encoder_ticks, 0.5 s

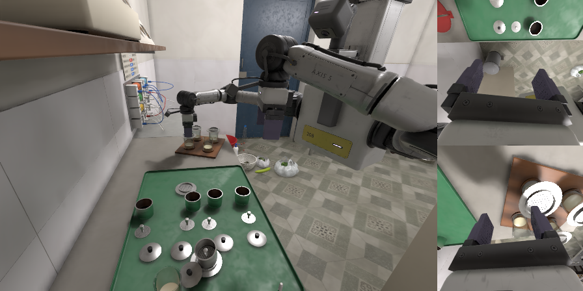R joints 83 74 -79 96 -92 94 -139, 485 -495 939, 0 0 -100, -33 -94 0, 72. L joints 110 25 -80 96 111 -106 45, 475 71 1153, 0 0 -100, -52 -86 0, 94. Torso joints 242. Base. Camera 825 437 1329, -44 -79 -43, -88 48 2
2987,2892,1150,3144,1003,3118,470,72,3301,2331,1138,3140,3309,844,2555,94,242,0,0,2048

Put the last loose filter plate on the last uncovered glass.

2973,2731,1153,3140,977,3120,622,76,3301,2331,1138,3140,3309,844,2555,94,242,0,0,2048
